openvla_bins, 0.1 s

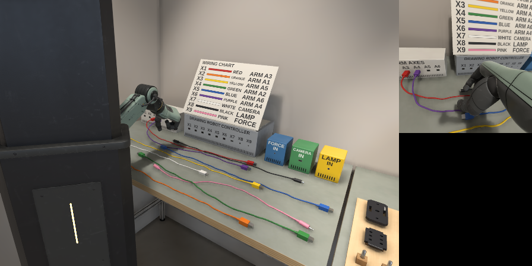R -162 -26 1169, -27 66 70, 88 -12 45, 16, tips 20 31 148, 20 81 150, 8 52 89, -14 48 80. Base. Camera 493, 4 -93 -36

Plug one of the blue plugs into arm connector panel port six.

133 134 121 130 114 123 36 128 128 128 128 128 128 128 128 128 128 128 128 128 128 128
